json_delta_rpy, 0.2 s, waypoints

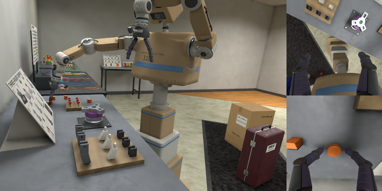R 464 -592 21, 23 -12 -97, 48 88 0, 59, tips 0 -38 146, 0 37 147. L 341 61 374, 0 0 -100, 0 -100 0, 126, tips 0 75 146, 0 -74 147. Base. Camera 1092 655 422, -78 -57 -24, -61 79 8

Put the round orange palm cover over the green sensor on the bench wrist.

{"right": {"position": {"x": 0.1, "y": 0.0, "z": 0.1}, "grip": 0.31, "thumb": {"thumb_x": 0.0, "thumb_y": 12.0, "thumb_z": 0.0}, "index": {"index_x": 0.0, "index_y": -12.0, "index_z": 0.0}}, "left": {"position": {"x": 0.1, "y": -0.2, "z": -0.1}, "rotation": {"roll": -0.1, "pitch": 0.0, "yaw": 0.0}}, "base": {"forward": 0.2, "left": 0.1, "turn_left": 0.0}}
